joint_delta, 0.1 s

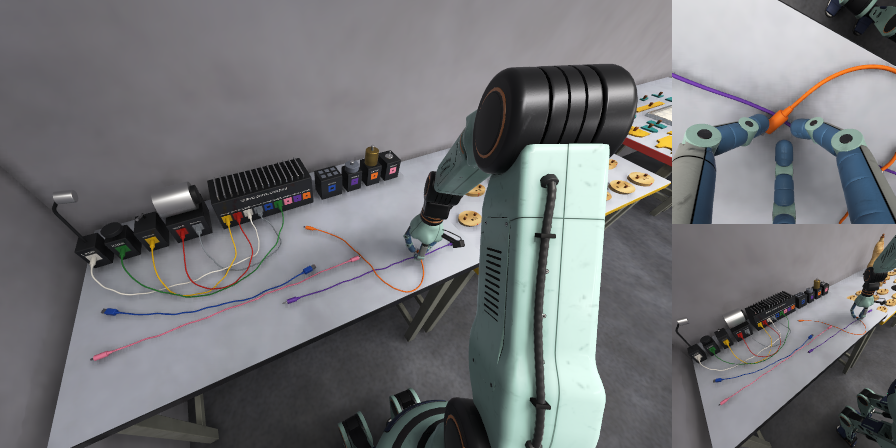R joints 28 30 110 8 33 -122, 393 -222 30, 0 0 -100, 5 100 0, 21, tips 0 -25 147, 13 8 147, -13 8 147. Torso joints 255. Base. Camera 47 181 681, 62 -24 -75, -37 -93 0

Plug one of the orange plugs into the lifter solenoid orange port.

R501491499498510502500t500500500i500500500m500500500 B500500500
